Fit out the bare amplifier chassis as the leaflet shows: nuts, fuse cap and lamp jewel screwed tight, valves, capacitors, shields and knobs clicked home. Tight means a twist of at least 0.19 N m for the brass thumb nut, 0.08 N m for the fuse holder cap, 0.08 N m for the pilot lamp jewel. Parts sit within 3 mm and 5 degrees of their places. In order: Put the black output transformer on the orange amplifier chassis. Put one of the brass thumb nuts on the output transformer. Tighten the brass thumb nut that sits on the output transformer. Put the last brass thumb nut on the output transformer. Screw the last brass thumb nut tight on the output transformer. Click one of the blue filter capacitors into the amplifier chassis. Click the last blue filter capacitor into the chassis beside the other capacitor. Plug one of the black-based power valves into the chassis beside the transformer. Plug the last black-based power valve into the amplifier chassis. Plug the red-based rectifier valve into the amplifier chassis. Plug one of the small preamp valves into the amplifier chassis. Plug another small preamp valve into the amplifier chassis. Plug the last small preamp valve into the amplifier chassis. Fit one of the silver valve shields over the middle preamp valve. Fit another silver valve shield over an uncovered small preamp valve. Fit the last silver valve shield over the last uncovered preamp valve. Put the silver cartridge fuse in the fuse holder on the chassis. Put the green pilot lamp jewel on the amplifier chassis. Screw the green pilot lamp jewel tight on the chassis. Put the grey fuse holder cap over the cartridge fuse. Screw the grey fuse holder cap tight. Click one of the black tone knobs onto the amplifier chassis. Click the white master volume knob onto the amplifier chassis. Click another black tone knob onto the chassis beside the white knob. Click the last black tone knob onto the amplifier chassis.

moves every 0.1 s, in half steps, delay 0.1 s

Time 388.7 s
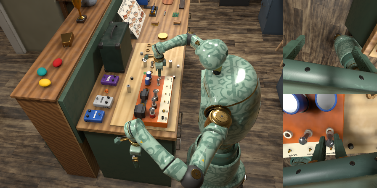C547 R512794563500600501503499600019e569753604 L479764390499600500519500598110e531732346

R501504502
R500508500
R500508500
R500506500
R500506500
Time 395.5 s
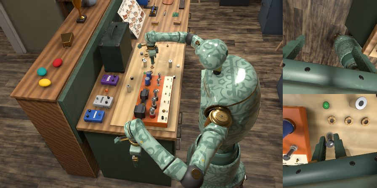C547 R502790592499600501489499599019e570753605 L479764390499600500519500598110e531732346

R510450391499480498500
R508470378499478498500
R509486376496476497500
R510496373497476499500
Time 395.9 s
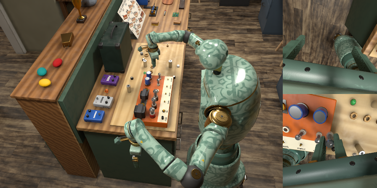C547 R503780570499600502475498597019e563747603 L479764390499600500519500598110e531732346

R510504373497476499500
R512512379499476498500
R510534397500480500500
R508556425498486501500
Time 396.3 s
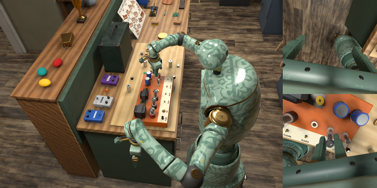C547 R505780544500600501458499591019e549746595 L479764390499600500519500598110e531732346

R506560462e490558480
R506550488
R502532499
R502518499
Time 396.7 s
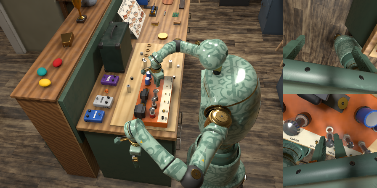C547 R506792534500600500452500588019e546756590 L479764391499600500519500598110e531732346

hold
hold
hold
R500504500
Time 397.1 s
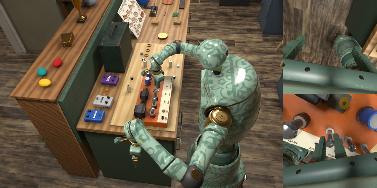C547 R506794534500600500452500588019e546758590 L479764390499600500519500598110e531732346

R497510499
R499510498
R500508500
R500506500
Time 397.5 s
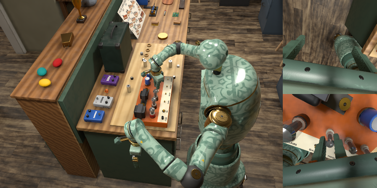C547 R506796533500600500453500588019e546759590 L479764390499600500519500598110e531732346

R500508500
R500510500
R500514500
R500516500
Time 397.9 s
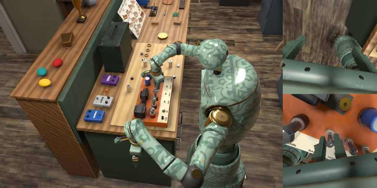C547 R506797533500600500452500588019e546760590 L479764390499600500519500598110e531732346

R500518500
R500514500
hold
R500508500
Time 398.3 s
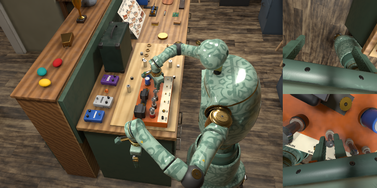C547 R506798533499600500452499588019e547761590 L479764390499600500519500598110e531732346

R500504500
R500500500
R499496498
hold
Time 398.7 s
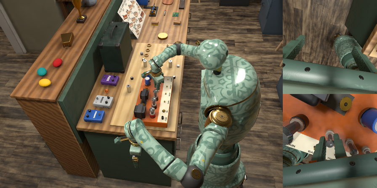C547 R506798533500600500452500588019e547761590 L479764390499600500519500598110e531732346

hold
hold
R499496498500500500517
hold
hold
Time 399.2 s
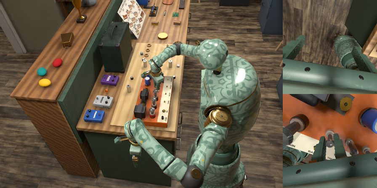C547 R506798533500600501452500588033e546761589 L479764390499600500519500598110e531732346

hold
R501482502
R501454502
R498430514500502500500
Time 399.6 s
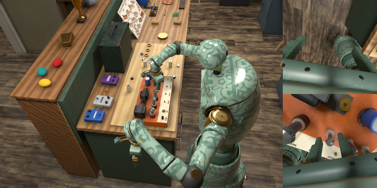C547 R506795533500600501452500588036e546759590 L479764390499600500519500598110e531732346

R493426537500506500500
R484438568498512501500
R478464597500518500500
R476492616500520500512e550504534
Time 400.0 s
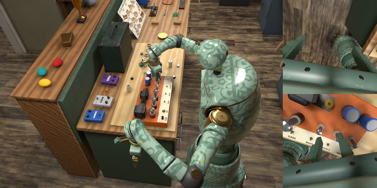C547 R503782543500600500458500591036e548748594 L479764390499600500519500598110e531732346

R474508621500522500500
R473520624500522500500
R472522622503522501500
R472524622503522501500
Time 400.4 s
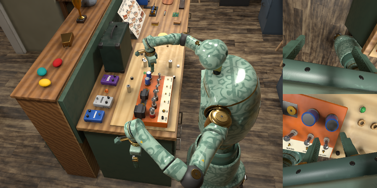C547 R498784569500600499473501596048e558750600 L479764390499600500519500598110e531732346

R473522619503522501500
R473524619501522502500
R472526622501522502500
R471532620503522501500
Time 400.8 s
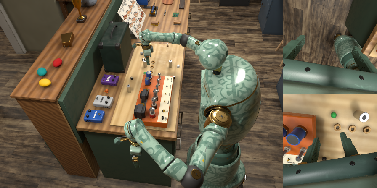C547 R492788594500600499488501599048e561753601 L479764390499600500519500598110e531732346

R470538612503520501500
R478544584503516501500
R490546549503510501500
R497540521
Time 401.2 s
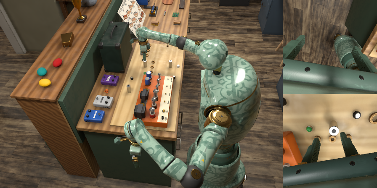C547 R487796614500600499502501600048e556756598 L479764390499600500519500598110e531732346

R498526505
R498512501
hold
R500500500
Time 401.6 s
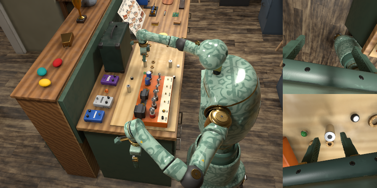C547 R487801616500600500502500600048e555758597 L479764390499600500519500598110e531732346

hold
hold
R504520498502500499500
R505540497
R504546498
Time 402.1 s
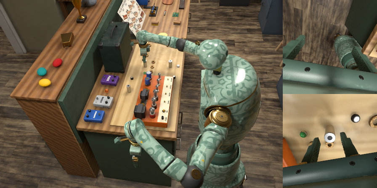C547 R487804616500600501502499600048e555759596 L479764390499600500519500598110e531732346

R502536499
R500522500
R500510500
hold
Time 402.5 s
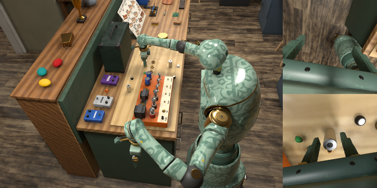C547 R487811616500600501502499600048e556762596 L479764390499600500519500598110e531732346

hold
hold
R503500501500500500467
hold
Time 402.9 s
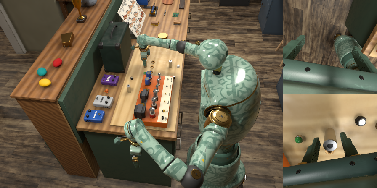C547 R487811616500600501502499600045e556763596 L479764390499600500519500598110e531732346

R500498500
R500498500
hold
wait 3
R505472487500498500500
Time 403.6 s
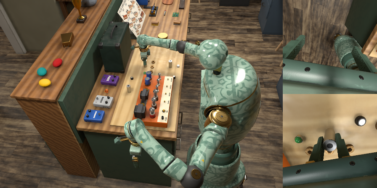C547 R487811616500600501502499600026e556763596 L479764390499600500519500598110e531732346

R511442468500494500500
R520422444500488500500
R527420423500482500500
R531414412499480498500
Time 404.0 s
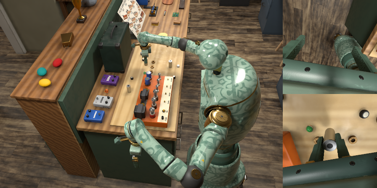C547 R490799607499600502496498600026e559760598 L479764390499600500519500598110e531732346

R533414411498480496500
R534416408496480497500
R534426406497478499500
R537436393497478499500e498446505
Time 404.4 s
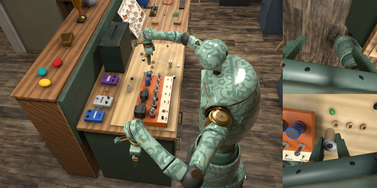C547 R496782589499600502481498598026e563751602 L479764390499600500519500598110e531732346

R538450386499476498500e492442502
R537462384499476498500e482452495
R537474384498474496500
R534500390496476497500
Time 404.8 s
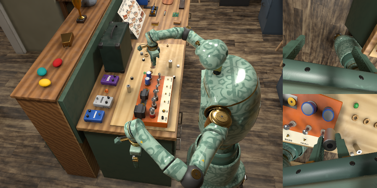C547 R504773565499600502465498594026e561741603 L479764390499600500519500598110e531732346

R529526404497480499500
R521540437497486499500
R511542468
R506530488500498500500
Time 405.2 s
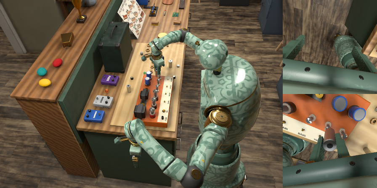C547 R509778549500600501453499588026e555742600 L479764390499600500519500598110e531732346

R505516496500498500500
R503506496
hold
hold
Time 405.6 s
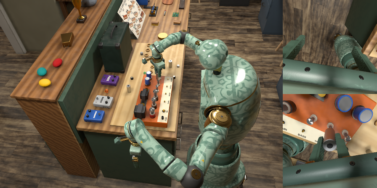C547 R509782548500600501452499588026e555745599 L479764390499600500519500598110e531732346

hold
R501502502
R502504504
R502508504
R501512502
R501520502
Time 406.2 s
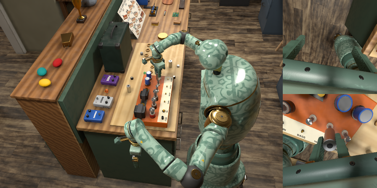C547 R509783548500600501452499588026e556746599 L479764390499600500519500598110e531732346

R500528500
R502534499
R502536499
R503530501
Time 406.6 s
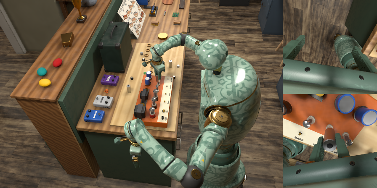C547 R509788548500600501452499588026e556749599 L479764390499600500519500598110e531732346

R502522499
R502514499
R500510500
R500506500
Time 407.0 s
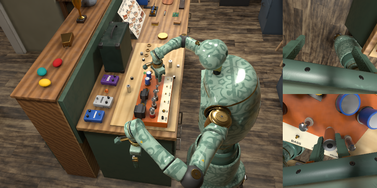C547 R509794548500600501452499588026e557753599 L479764390499600500519500598110e531732346

R502506499
hold
R503502501
R501500502
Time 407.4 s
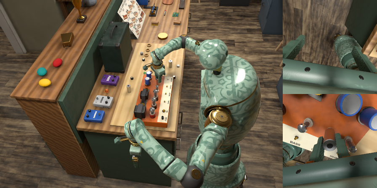C547 R509795548500600501452499588026e557754599 L479764390499600500519500598110e531732346

R498500501
R499500498
R500500496
R502500499
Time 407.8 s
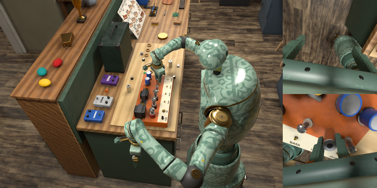C547 R509795548500600501452499588026e557754599 L479764390499600500519500598110e531732346

R503502501
hold
R500504500
hold
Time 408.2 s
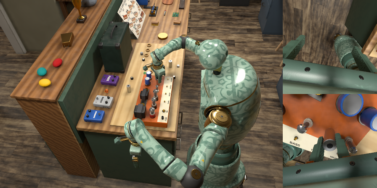C547 R509796548500600501452499588026e558754599 L479764390499600500519500598110e531732346

hold
hold
R502502499
R502508499
R500510500
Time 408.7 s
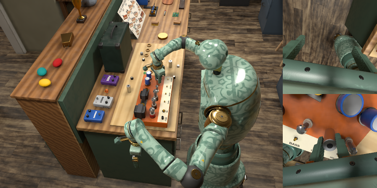C547 R509797548500600501452499588026e558755599 L479764390499600500519500598110e531732346

R501508502
R500506500
hold
R500502500
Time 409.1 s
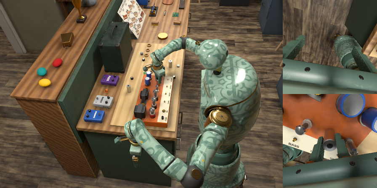C547 R509798548500600501452499588026e558756599 L479764390499600500519500598110e531732346

R502500499
R502498499
hold
hold
R502498499500500500517
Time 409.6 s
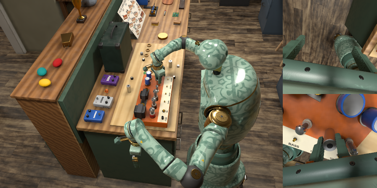C547 R509798548500600501452499588026e558755599 L479764390499600500519500598110e531732346

hold
hold
hold
R501484502
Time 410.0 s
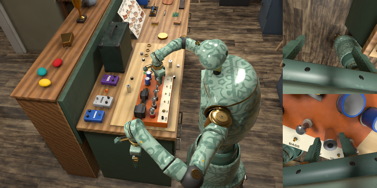C547 R509797548500600500452500588043e558755599 L479764390499600500519500598110e531732346

R501456502
R492432502
R474420501
R445432500
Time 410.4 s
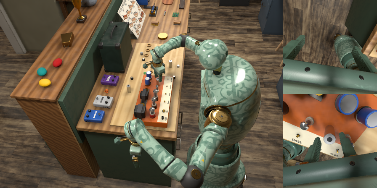C547 R509789549500600501452499588043e557750599 L479764390499600500519500598110e531732346

R409458500
R386490499500500500505e429508445
R383520501e429530436
R388540503
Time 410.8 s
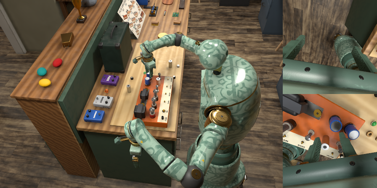C547 R492780549501600500452500588048e545745592 L479764390499600500519500598110e531732346

R390550506502500504500
R393554505
R402554503
R423554502
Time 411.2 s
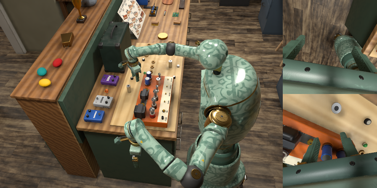C547 R468789549501600500452500588048e532753576 L479764390499600500519500598110e531732346

R454552502
R479540503
R494524501
R500512500501500502500
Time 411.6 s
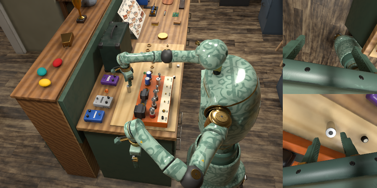C547 R457799550501600501452500588048e526757565 L479764390499600500519500598110e531732346

R500504500
hold
hold
R502500499
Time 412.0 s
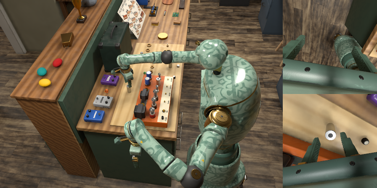C547 R457801550500600501452499588048e526758565 L479764390499600500519500598110e531732346

R500512500
R499532503
R499544503
R501544502
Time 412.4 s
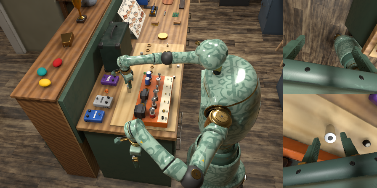C547 R457805550500600501452499588048e526759564 L479764390499600500519500598110e531732346

R500532500
R502518499
R502506499
hold
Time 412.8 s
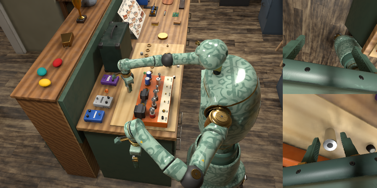C547 R457811550500600501452499588048e527763563 L479764390499600500519500598110e531732346

hold
R500498500498500501467
hold
R502500499500500500500
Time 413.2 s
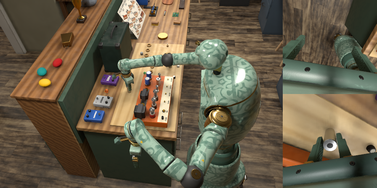C547 R456811550500600500452500588026e527763563 L479764390499600500519500598110e531732346

R502500499
hold
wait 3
R506466499
R512432497
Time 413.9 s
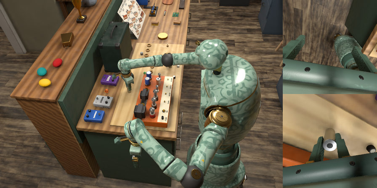C547 R456811550500600501452499588026e527763563 L479764390499600500519500598110e531732346

R527412491500498500500
R544412485499496498500
R565410478499492498500
R584410471499492498500
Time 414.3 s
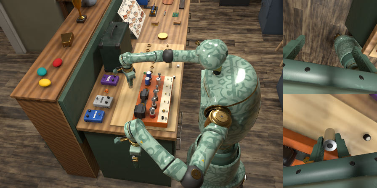C547 R462796548499600501451499587026e528758570 L479764390499600500519500598110e531732346

R595410467499490498500
R598416468500490496500e531418556
R607434468500490496500e536420551
R613458468498490496500
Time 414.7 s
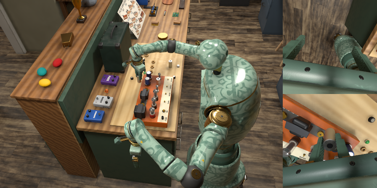C547 R480778541498600501445498583026e535745582 L479764390499600500519500598110e531732346

R611494468498490496500
R601524469498490496500
R567540479
R537540489
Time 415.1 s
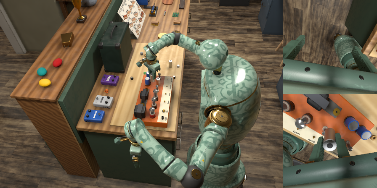C547 R502775535499600500439499579026e543740590 L479764390499600500519500598110e531732346

R513528496499498498500
R503514501
R500506500500500500500
hold
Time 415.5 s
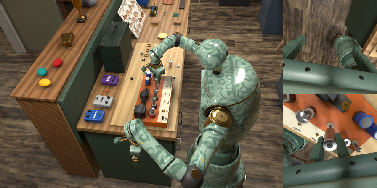C547 R506781533500600500437500578026e544744592 L479764390499600500519500598110e531732346

hold
hold
R501500502
R502504504
R501508502
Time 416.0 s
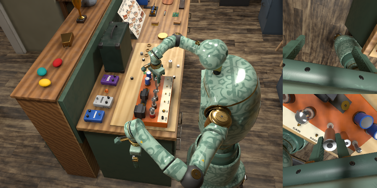C547 R506782533500600500438500578026e544744592 L479764390499600500519500598110e531732346

R502512499
R500520500
R500528500
R500534500
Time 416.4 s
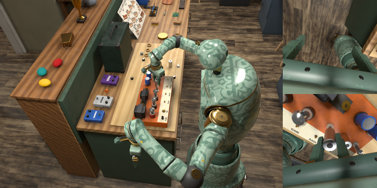C547 R506786534500600500438500578026e545747592 L479764390499600500519500598110e531732346

R502536499
R503530501
R501522502
R500514500
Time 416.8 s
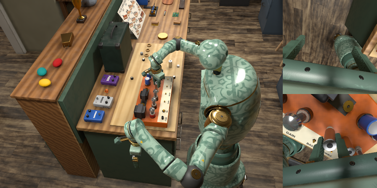C547 R506793534500600500438500578026e546752592 L479764390499600500519500598110e531732346

R500508500
R503506501
R503504501
R503502501
